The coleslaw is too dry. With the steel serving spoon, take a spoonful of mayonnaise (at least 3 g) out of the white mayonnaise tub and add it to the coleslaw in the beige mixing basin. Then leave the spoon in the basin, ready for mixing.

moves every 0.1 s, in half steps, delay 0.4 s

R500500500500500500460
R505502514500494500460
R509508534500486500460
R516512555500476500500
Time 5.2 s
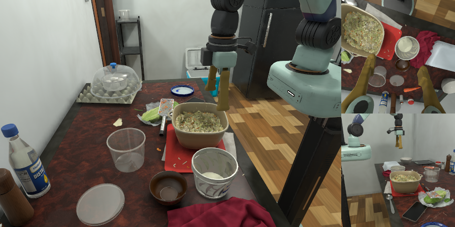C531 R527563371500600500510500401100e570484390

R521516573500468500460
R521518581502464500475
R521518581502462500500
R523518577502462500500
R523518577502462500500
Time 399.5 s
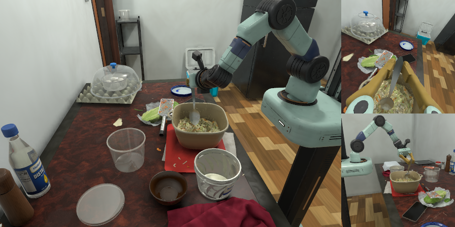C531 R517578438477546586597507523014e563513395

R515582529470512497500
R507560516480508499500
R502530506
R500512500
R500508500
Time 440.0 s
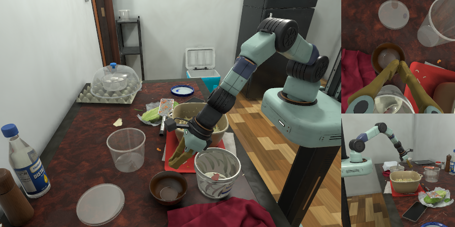C531 R498608357450586496500505600000e560524380

hold
hold
hold
hold
hold
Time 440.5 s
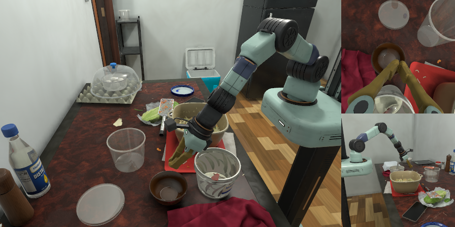C531 R498608357450586496500505600000e560524380

hold
hold
hold
hold
hold
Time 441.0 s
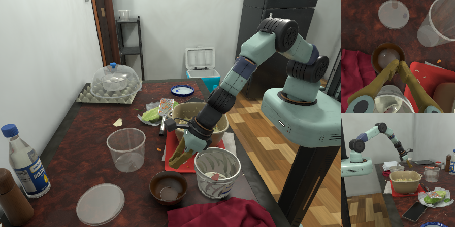C531 R498608357450586496500505600000e560524380

hold
hold
hold
hold
hold
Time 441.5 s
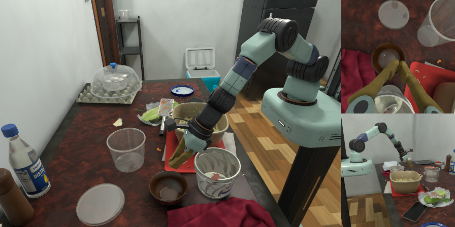C531 R498608357450586496500505600000e560524380

hold
hold
hold
hold
hold
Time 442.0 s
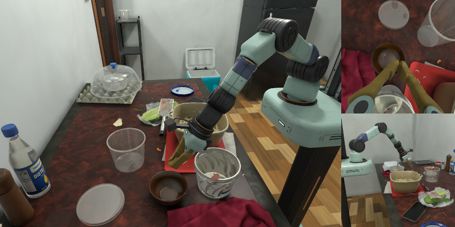C531 R498608357450586496500505600000e560524380

hold
hold
hold
hold
hold
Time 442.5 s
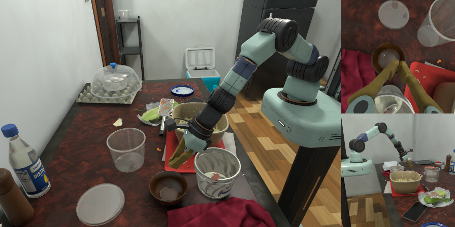C531 R498608357450586496500505600000e560524380

hold
R504492498500492502534
R508482496500482504500
R512474494500474504500
R516470491500468506500
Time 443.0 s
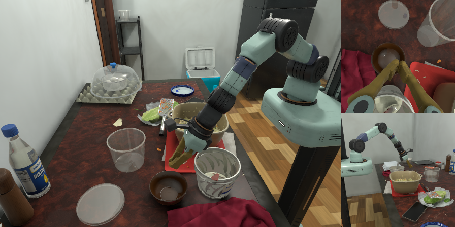C531 R498608357450586496500505600000e560524380

R518468491498466508500
R518468491498466508500
R520470491498466510500
R524474489498466508500
R528476491498466508500
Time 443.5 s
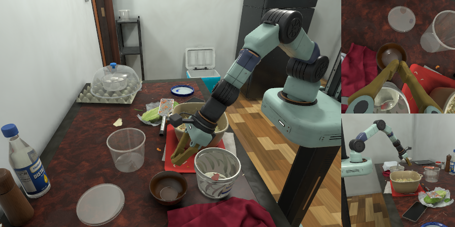C531 R500603356448584487482504598006e563519383

R532478489498466508500
R536484489498466508500
R538488491498466508500
R540492490496466508500
R542496488496466506500
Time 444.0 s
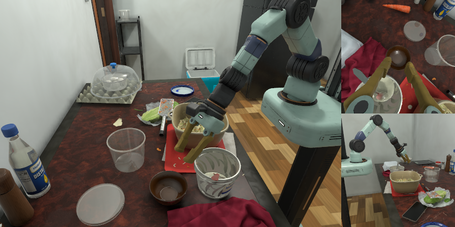C531 R506595353448579469452503587034e568511388

R542502486496464506500
R541508484496464504500
R539516484494466502500
R535522485494466502500
R528522487494472502500
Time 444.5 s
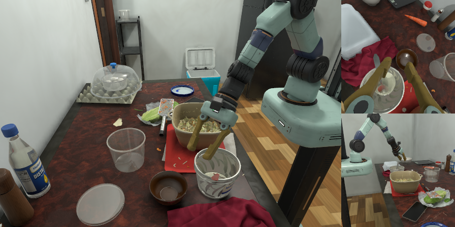C531 R516591350454575452427499568034e572507392

R520518491494480500500
R512508496496490500500
R504502498
hold
hold
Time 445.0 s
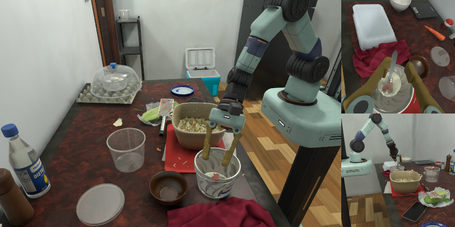C531 R525595346468570436410498543034e568510392

hold
hold
R498500502
hold
R498500500
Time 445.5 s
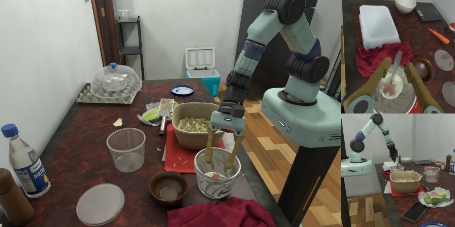C531 R527596345471569434408499539034e567511392

hold
hold
hold
hold
hold
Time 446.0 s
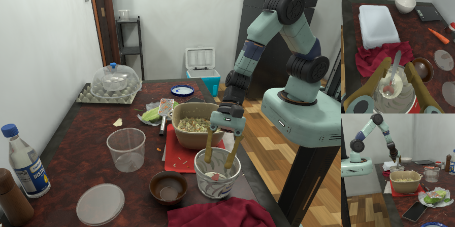C531 R526596345471569434408499539034e567511393

hold
hold
hold
hold
hold
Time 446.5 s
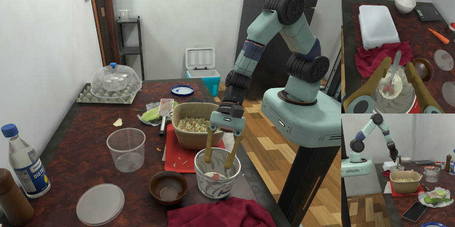C531 R526596345471569434408499539034e567511393

hold
hold
hold
hold
hold
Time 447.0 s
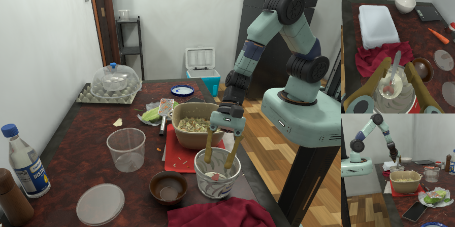C531 R526596345471569434408499539034e567511393

hold
R498508492502502502500
R495518482504506506500
R491526474504506508500
R489530472504506506500
